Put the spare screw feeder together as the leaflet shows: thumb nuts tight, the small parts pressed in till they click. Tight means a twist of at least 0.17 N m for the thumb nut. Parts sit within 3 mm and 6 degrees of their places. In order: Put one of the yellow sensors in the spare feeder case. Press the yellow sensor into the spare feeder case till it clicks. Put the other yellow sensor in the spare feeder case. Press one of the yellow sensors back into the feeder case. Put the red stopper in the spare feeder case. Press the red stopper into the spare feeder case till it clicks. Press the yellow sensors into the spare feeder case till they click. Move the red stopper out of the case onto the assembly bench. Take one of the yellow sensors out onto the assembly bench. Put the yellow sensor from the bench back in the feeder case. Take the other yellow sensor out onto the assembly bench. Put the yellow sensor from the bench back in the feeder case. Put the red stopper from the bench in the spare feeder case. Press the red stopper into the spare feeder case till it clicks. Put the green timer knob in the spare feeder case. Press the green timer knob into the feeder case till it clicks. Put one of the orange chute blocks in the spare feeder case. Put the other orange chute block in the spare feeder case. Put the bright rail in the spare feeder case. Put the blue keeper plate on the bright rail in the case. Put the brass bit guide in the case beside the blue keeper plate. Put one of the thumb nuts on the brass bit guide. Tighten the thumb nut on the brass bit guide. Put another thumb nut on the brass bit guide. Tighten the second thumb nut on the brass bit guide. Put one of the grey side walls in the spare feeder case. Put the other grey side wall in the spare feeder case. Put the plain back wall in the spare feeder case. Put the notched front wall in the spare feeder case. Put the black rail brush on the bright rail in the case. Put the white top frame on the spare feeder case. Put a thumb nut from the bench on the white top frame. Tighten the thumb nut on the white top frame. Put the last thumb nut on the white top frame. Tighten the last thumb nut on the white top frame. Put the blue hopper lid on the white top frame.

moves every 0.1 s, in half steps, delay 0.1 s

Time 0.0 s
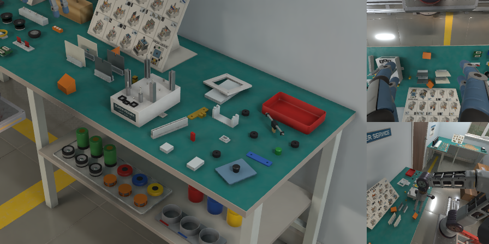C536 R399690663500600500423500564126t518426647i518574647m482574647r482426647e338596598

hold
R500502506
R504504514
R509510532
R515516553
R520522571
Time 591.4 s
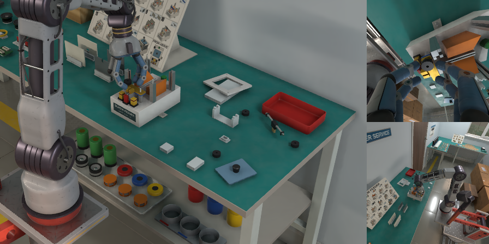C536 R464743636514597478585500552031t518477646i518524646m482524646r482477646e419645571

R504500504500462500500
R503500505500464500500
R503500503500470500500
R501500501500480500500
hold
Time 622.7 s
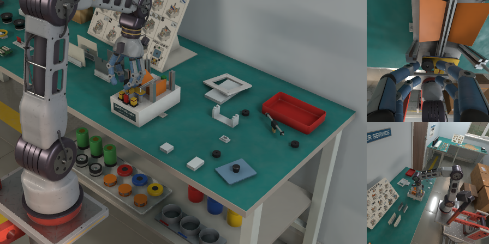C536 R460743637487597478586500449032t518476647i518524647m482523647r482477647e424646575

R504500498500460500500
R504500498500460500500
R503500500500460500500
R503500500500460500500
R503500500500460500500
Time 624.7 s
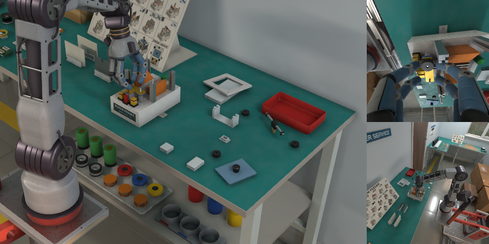C536 R465743637519597483567500574032t518476647i518524647m482523647r482477647e418645569

hold
R500498500500498500500
hold
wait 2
Rt500504500i500497500m500497500r500504500
Rt500507500i500493500m500493500r500505500
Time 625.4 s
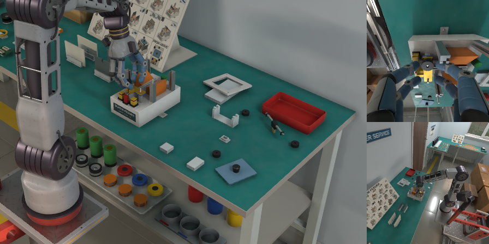C536 R465742638520597483565500576031t518476647i518524647m482523647r482477647e418645568

Rt500505500i500490500m500495500r500505500
Rt500505500i500495500m500495500r500505500
Rt500500499i500500499m500495500r500505500
Rt500505498i500493497m500495498r500505498
Rt500513494i500480492m500484493r500516493
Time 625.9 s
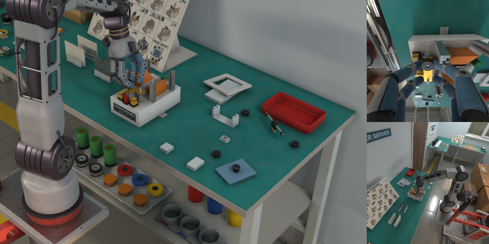C536 R465742638520597483565500576022t518481647i518519647m482515647r482485647e418645568

Rt500521491i500470486m500475487r500525487
R500500500500502500500t500524489i500467483m500475486r500525486
R500500500500508500500m500481489r500519489
R499500499500516500500
R500500497500526500500
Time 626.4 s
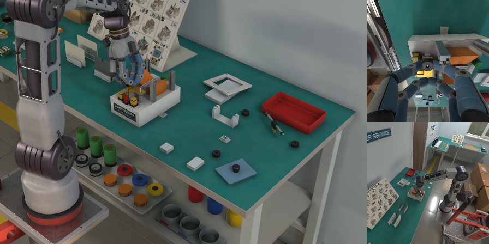C536 R465743637519597483567500574018t518483646i518517646m482505642r482495642e418645569

R498500496500534500500
R497500497500540500500
R497498497500540500500
R496500499500540500500
R496500499500540500500
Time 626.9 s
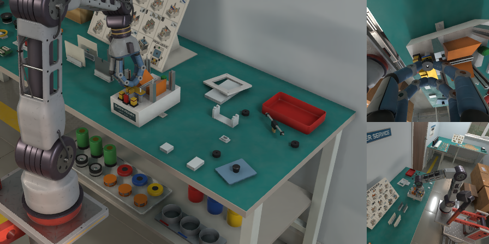C536 R464742637513597478586500551018t518483646i518517646m482505642r482495642e420646572

R496500499500542500500
R496498499500540500500
R496500499500540500500
R496500499500540500500
R496500499500540500500
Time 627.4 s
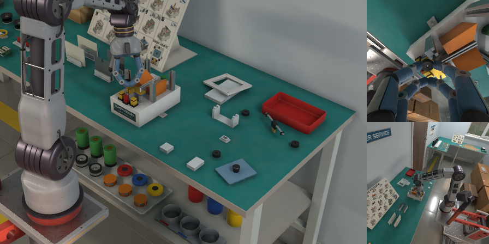C536 R463743636505597474598500518018t518483646i518517646m482505642r482495642e421646574

R497500500500540500500
R496500499500540500500
R496500499500540500500
R494500500500540500500
R496500502500540500500
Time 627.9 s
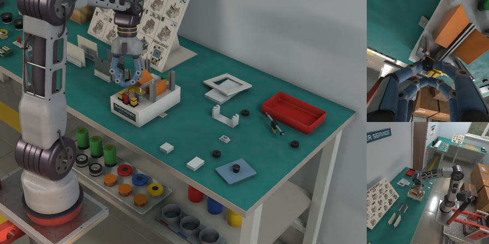C536 R462743636496597474599500483018t518483646i518517646m482505642r482495642e423646575

R496500502500540500500
R496500502500540500500
R496500502500540500500
R496500502500540500500
R496500502500538500500
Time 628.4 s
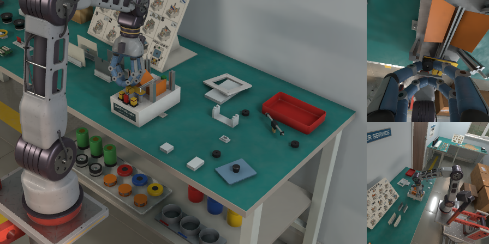C536 R460743637487597477587500450018t518483646i518517646m482505642r482495642e424646575

R497500503500532500500
R499500501500524500500
R500500500500514500500
R500500500
hold
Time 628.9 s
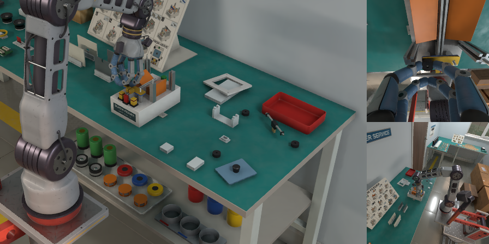C536 R460743637483597480574500433018t518483646i518517646m482505642r482495642e424646575

hold
Rt500512495i500483493m500490495r500510495
Rt500499500i500499500m500499500r500501500
Ri500501500m500501500r500499500
hold
Rt500500499
Rt500499500i500501500m500501500r500499500
Rt500496500i500504500m500505501r500495501
Rt500494500i500506500m500511502r500489502
Rt500496500i500504500m500513503r500488503
Rt500499500m500511503r500490503
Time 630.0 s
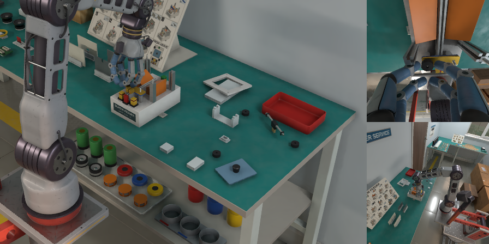C536 R460743637483597480574500433031t518476646i518523646m482514644r482486644e424646575

Rt500501500r500493502
Rm500504501
hold
hold
R500500500500496500500
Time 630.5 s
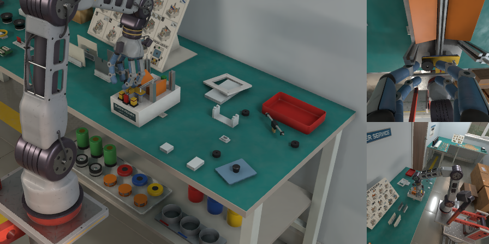C536 R460743637483597480574500433032t518476646i518524646m482523646r482477646e424646575

R501500499500488500500
R501500499500478500500
R501498499500470500500
R501498499500464500500r500499500
R503500497500460500500
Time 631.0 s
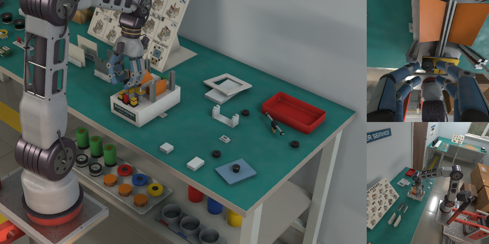C536 R460742637487597477586500449032t518476646i518524646m482523646r482477646e424646575

R504500498500458500500
R506500500500460500500
R504500501500460500500
R504502498500460500500
R504500498500460500500
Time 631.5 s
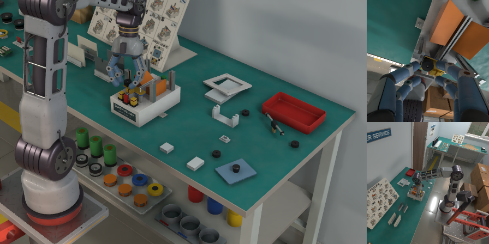C536 R462743636496597474598500482032t518476646i518524646m482523646r482476646e423646575

R506500500500460500500
R504498501500460500500
R504500498500460500500
R503500500500460500500
R504502501500460500500
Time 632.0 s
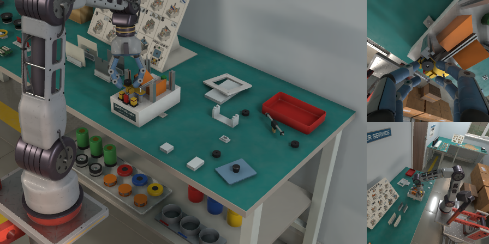C536 R463742636505597474599500517032t518476646i518524646m482523646r482476646e421646574

R504500501500460500500
R504500501500460500500
R503498503500460500500
R504500501500460500500
R504500501500460500500
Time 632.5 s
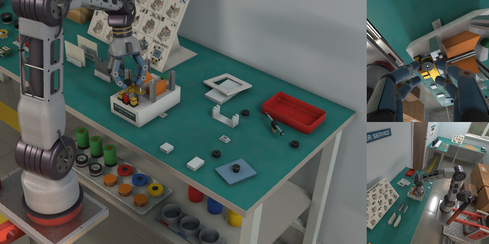C536 R464742637513597477587500549032t518476646i518524646m482523646r482476646e420645572

R504500501500460500500
R503498503500462500500
R503500503501464499500
R503500503500472500500
R501500501500482500500
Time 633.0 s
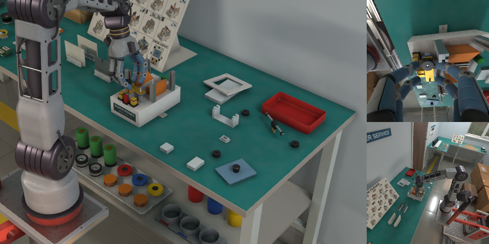C536 R465742637520596483567500574032t518476646i518524646m482523646r482476646e418645568

R500500503500492500500
hold
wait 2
Rt500503500i500497500m500497500r500503500
Rt500506500i500493500m500494500r500507500
Rt500509500i500490500m500490500r500510500
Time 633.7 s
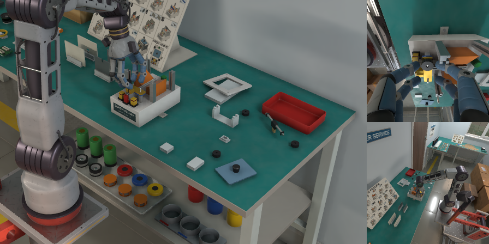C536 R465742638520596483565500576026t518479646i518521646m482521646r482479646e418645568

Rt500504500i500495500m500496500r500505500
Rt500499500i500501500m500495500r500505500
Rt500505498i500492497m500494498r500506498
Rt500515494i500479491m500483492r500517492
Rt500523490i500469485m500474485r500526485
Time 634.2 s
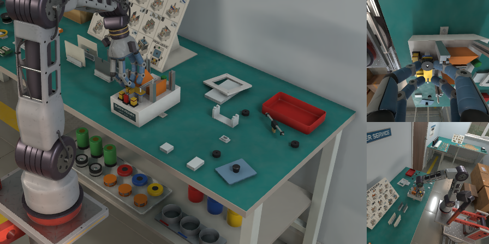C536 R465742638520597483565500576020t518482646i518517646m482509644r482491644e418645568

R500500500500502500500t500523489i500468483m500477486r500523486
R499500499500508500500t500523489i500468483m500480489r500520489
R499500499500516500500m500481490
R497500497500526500500
R497500497501534501500
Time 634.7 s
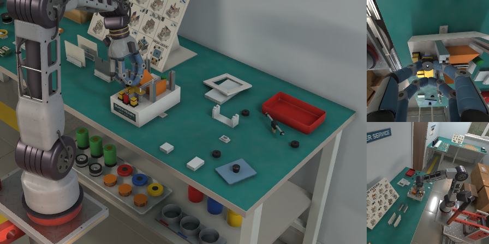C536 R465743637518596481572500569018t518483646i518517646m482505642r482495642e418645569

R497500497500540500500
R497500497500540500500
R496500499500540500500
R497500497500540500500
R497500497500540500500
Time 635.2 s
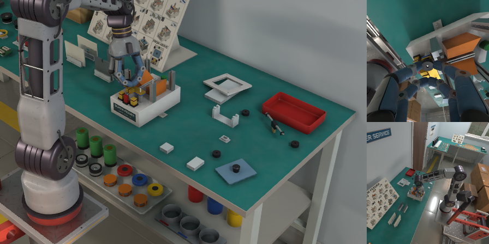C536 R464743637511597477591500541018t518483646i518517646m482505642r482495642e420646572

R496500499500540500500
R496500499500540500500
R496500499500540500500
R496500499500540500500
R496500499500540500500
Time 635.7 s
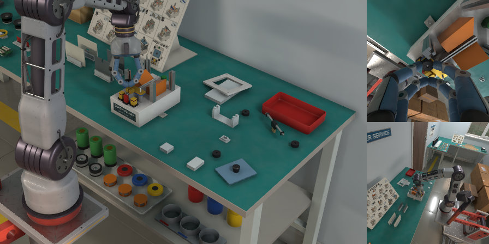C536 R463743636503597474600499508018t518483646i518517646m482505642r482495642e422646574

R496500499500540500500
R494500500500540500500
R496500502500542500500
R496500502500542500500
R496500502500540500500
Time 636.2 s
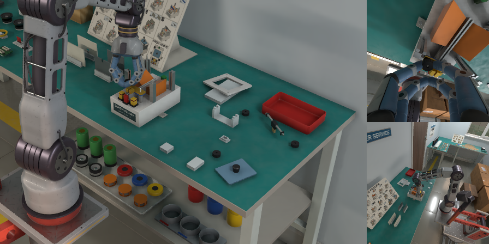C536 R461743636493597475596499472018t518483646i518517646m482505642r482495642e423646575

R496500502500540500500
R496500502500540500500
R496500502500540500500
R497500500500538500500
R499500501500532500500
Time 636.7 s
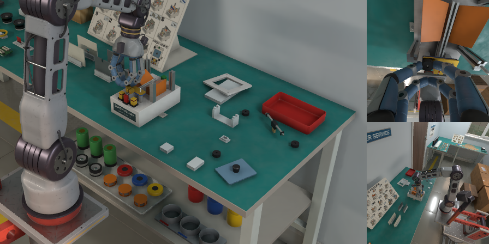C536 R460743637485597479581499442018t518483646i518517646m482505642r482495642e424646575

R499500501500522500500
R499500501500514500500
hold
hold
Rt500517493i500475489m500485492r500515492
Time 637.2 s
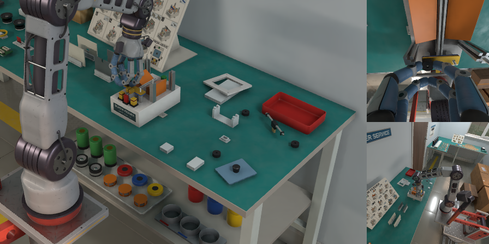C536 R460742637483597480574499433021t518481646i518518647m482507643r482493643e424646575

Rt500506498i500491497m500495498r500505498
Rt500499500i500500501m500500501r500499500
Ri500501500m500501500
hold
Rt500500499i500500499m500501499r500500499
Rt500498500i500502500m500502500r500498500
Rt500494500i500505500m500509502r500491502
Ri500506500m500512503r500488503
Rt500497500i500503500m500512503r500488503
Rt500501500m500508502r500491502
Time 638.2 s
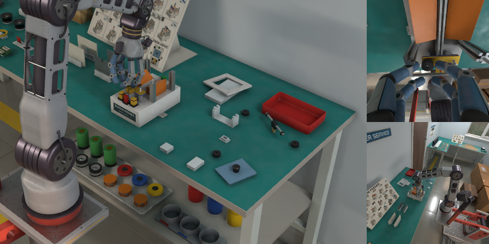C536 R460743637483597480574499433033t518475646i518524646m482518645r482482645e424646575

Rm500505501
Rr500497501
hold
hold
R500500500500494500500
R501500499500488500500
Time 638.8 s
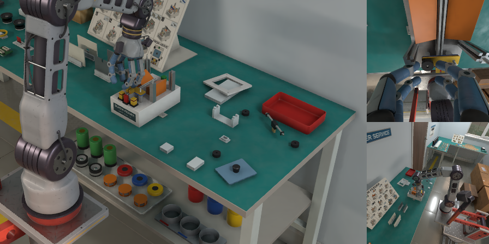C536 R460743637483597480575499434031t518477646i518524646m482523646r482477647e424646575

R501500499500478500500
R501500499500470500500
R503500497500462500500
R504500498500460500500
R504500498500460500500
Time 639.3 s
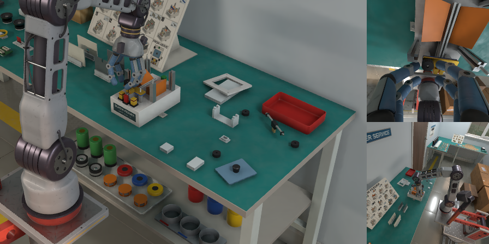C536 R461743636489597477590499455031t518477646i518524646m482523646r482477647e424646575

R506500500500460500500
R504500498500460500500
R504502498500460500500
R503502500500460500500
R506500500500460500500
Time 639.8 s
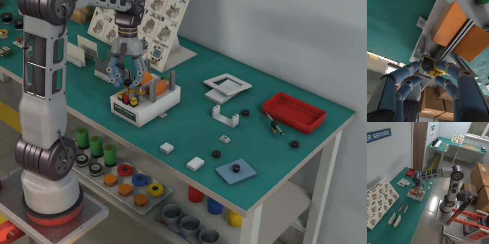C536 R462743636498597474599500489031t518477646i518524646m482523646r482477647e423646575

R504500501500460500500
R506500500500460500500
R504500501500460500500
R504500501500460500500
R504500501500460500500
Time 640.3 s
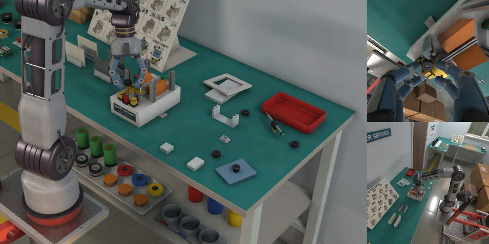C536 R463743636506597475597500523031t518477646i518524646m482523646r482477647e421646574

R504500501500460500500
R504500501500460500500
R503500503500460500500
R503500503500460500500
R503500503500460500500
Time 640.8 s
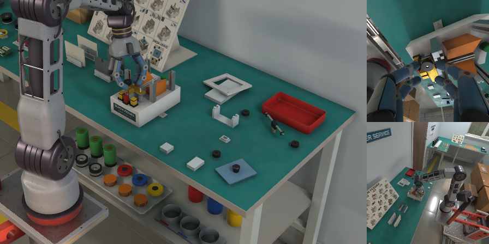C536 R465743637514597479583500555031t518477646i518524646m482523646r482477647e419645571

R503500503500462500500
R503500503500464500500
R501500501500472500500
R501500501500482500500
R501500501500492500500
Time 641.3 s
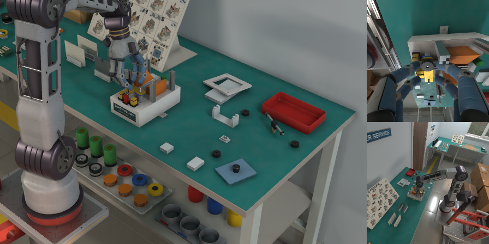C536 R465743638520597483566500575031t518477646i518524646m482523646r482477647e418645569

hold
R500500500
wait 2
Rt500503500i500497500m500498500r500503500
Rt500506500i500493500m500494500r500507500
Rt500509500i500490500m500491500r500505500
Rt500504500i500495500m500496500r500505500
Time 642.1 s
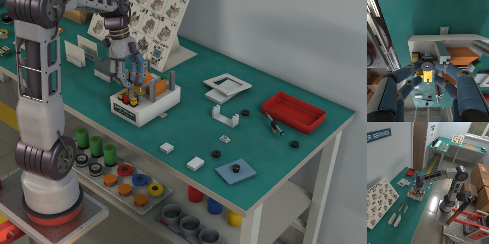C536 R465743638520597483565500576022t518481647i518519647m482518646r482482647e418645569

Rt500498500i500500499m500496500r500505500
Rt500505498i500492497m500495498r500506498
Rt500515495i500480492m500483493r500517493
Rt500523490i500470486m500474486r500526486
R500500500500502500500t500524489i500468484m500476487r500524487
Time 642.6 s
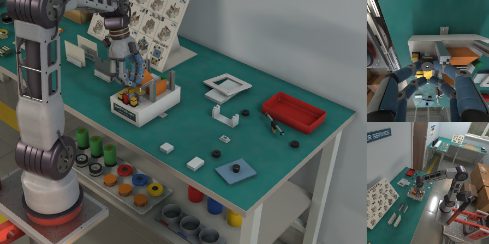C536 R465743638520597483565500576019t518482647i518517646m482506642r482494642e418645569

R499500499500506500500t500524489i500467484
R499500499500516500500
R497500497500528500500
R497498497500536500500i500467483
R497498497501538499500
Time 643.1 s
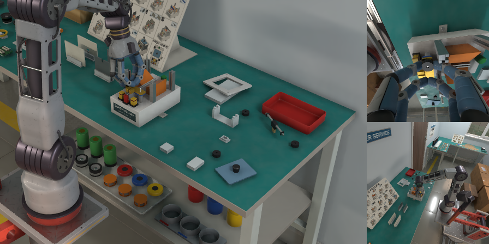C536 R465743637517597480577500564018t518483646i518517646m482505642r482495642e419645570

R497500497500540500500
R496500496500540500500
R497500497500540500500
R497500497500540500500
R496500499500540500500
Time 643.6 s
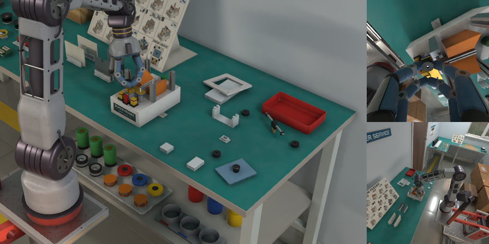C536 R464743636509597476594499535018t518483646i518517646m482505642r482495642e420646573

R496500499500540500500
R496500499500540500500
R496500499500540500500
R496500499500540500500
R496500499500540500500
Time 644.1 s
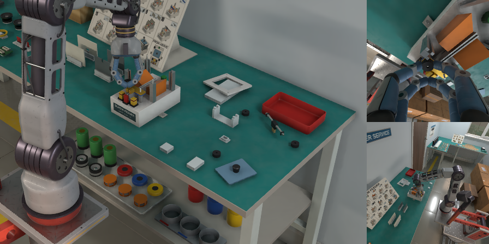C536 R462743636501597474600499500018t518483646i518517646m482505642r482495642e422646575

R496500499500540500500
R494500500500540500500
R494502500500542500500
R494502500499542501500
R494502500500540503500
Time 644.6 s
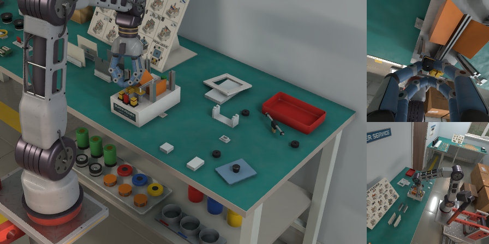C536 R461743636492597475594499466018t518483646i518517646m482505642r482495642e423646575

R494500500501540501500
R494500500500540500500
R496500502500538500500
R496500502499532501500
R497500500500522500500
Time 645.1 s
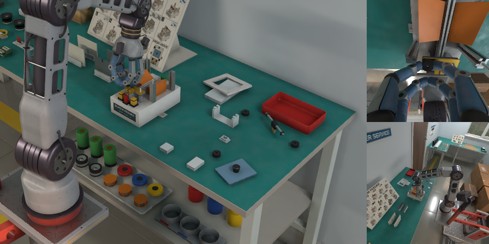C536 R460743637484597480578499437018t518483646i518517646m482505642r482495642e424646575

R497500500500514500500
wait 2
Rt500518492i500474488m500485492r500515492
Rt500506498i500491497m500495498r500505498
Rt500499500i500500501m500501500r500499500
Ri500501500
hold
Rt500500499i500501500m500500499r500500499
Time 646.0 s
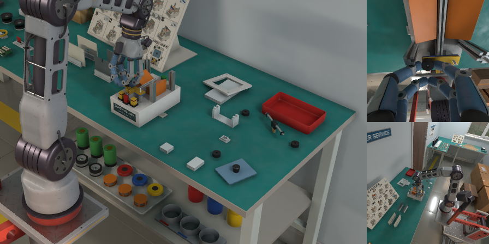C536 R459743637483597481574499433022t518481647i518519647m482507642r482493643e424646575

Rt500497500i500502500m500502500r500498500
Rt500494500i500506500m500510502r500490502
Ri500507500m500512503r500488503
Rt500498500m500512503r500488503
Ri500505500m500508503r500492502
Rm500505502
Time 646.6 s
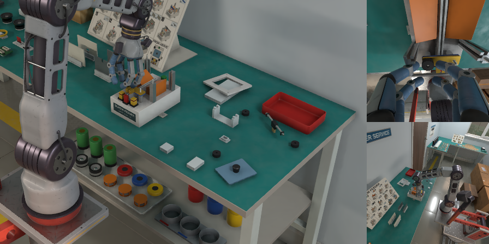C536 R459743637483597481574499433033t518476647i518525646m482519645r482480645e424646575

Rm500503501r500497501
Ri500501500
hold
Ri500499500
R501500499500498500500
R503500500500492500500i500498501
R503500500500482500500
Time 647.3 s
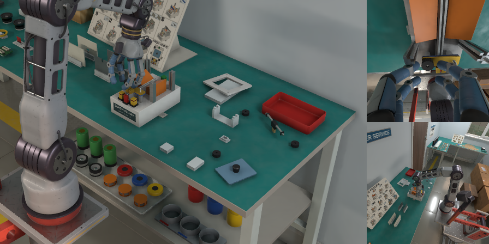C536 R460743637484597480575499434034t518476647i518526646m482523646r482477647e424646575

R503500500500472500500i500498500
R501500499500466500500
R504500498500462500500
R504500498499460501500
R505500497500460500500i500499500
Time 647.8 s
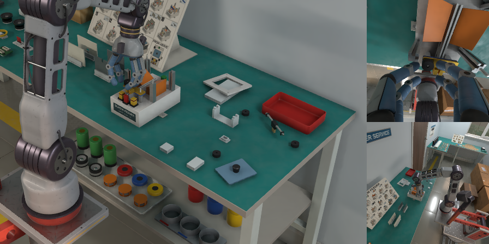C536 R461743636490597476591499459032t518476647i518524647m482523646r482477647e424646575

R504500498500460500500
R504500498500460500500
R504502501500460500500
R506500500500460500500
R506500500500460500500
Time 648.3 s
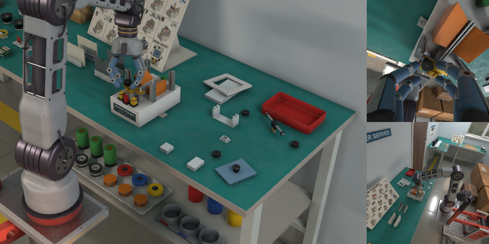C536 R462743636498597474600500492032t518476647i518524646m482523646r482477647e422646575

R503500500500460500500
R503500500500460500500
R504500501500460500500
R504500501500460500500
R504500501500460500500
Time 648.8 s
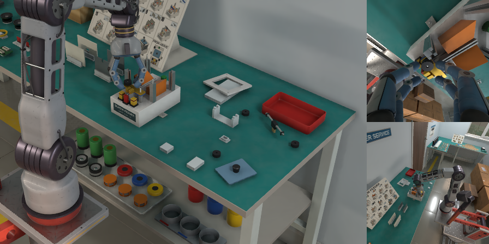C536 R463743636507597475596500527032t518476647i518524646m482523646r482477647e421646573

R504500501500460500500
R506500502500460500500
R504500501500460500500
R503500503500460500500
R503500503500460500500
